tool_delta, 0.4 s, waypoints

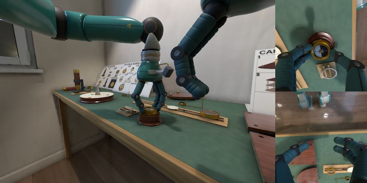R 108 23 106, 0 100 0, -74 0 67, 57, tips 0 -38 136, 12 37 137, -12 37 137. L 39 109 331, 0 100 1, -86 0 -52, 42, tips 0 30 145, 12 -30 146, -12 -30 146. Base. Camera 156, 0 17 99, 100 0 0

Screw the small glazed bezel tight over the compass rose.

R500500500500500500499t500500500i500500501m500500501 L501500501500500501507t500504501i500496500m500496500
